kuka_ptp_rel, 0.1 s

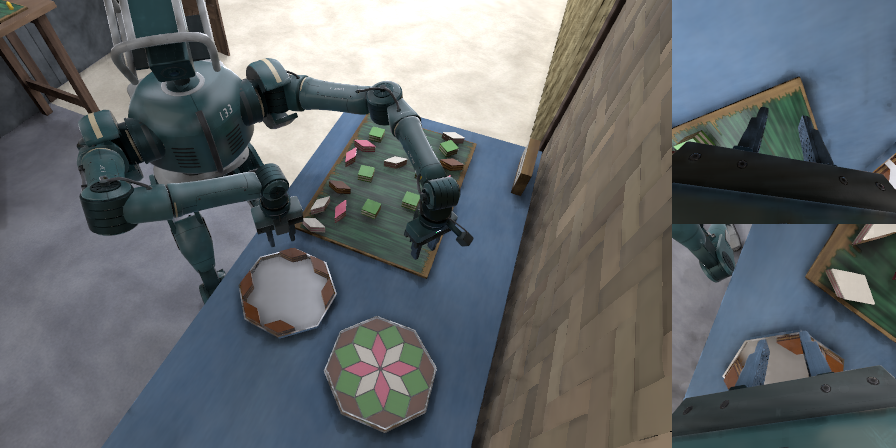R joints 110 5 -103 95 -70 77 -83, 381 57 64, 0 0 -100, 19 98 0, 41. L joints 103 39 -108 57 -76 87 16, 591 341 65, 0 0 -100, -1 -100 0, 41. Torso joints 254. Base. Camera 950 -123 902, -51 31 -80, 51 86 0

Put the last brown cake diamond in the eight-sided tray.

R: PTP_REL {A1 -0.02, A2 -0.16, A3 -0.01, A4 -0.18, A5 0.03, A6 0.06, A7 -0.02}
L: PTP_REL {A1 -0.08, A2 0.03, A3 0.02, A4 -0.13, A5 0.03, A6 -0.04, A7 -0.14}
SET_base({forward -2.1, left 5.1, turn_left 0.94})
